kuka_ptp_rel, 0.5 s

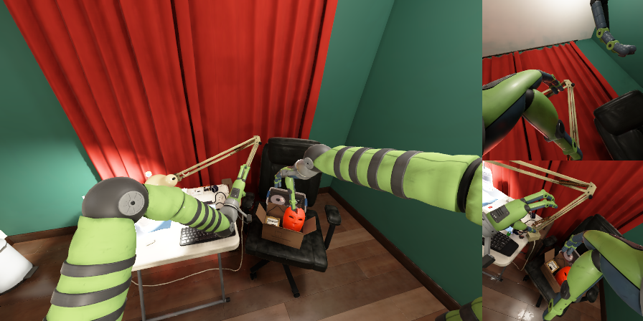R joints 8 -10 12 121 -30 35 17, 499 -294 341, 0 0 -100, 100 0 0, 118, tips 15 -28 141, 23 110 144, 6 110 144. L joints -29 48 4 113 -2 -79 -20, 675 -177 299, 83 -47 -31, -27 15 -95, 118, tips 15 28 141, 23 -110 144, 6 -110 143. Torso joints 380. Camera 61 -21 779, 85 -18 -50, -21 -98 0

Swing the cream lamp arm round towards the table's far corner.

END
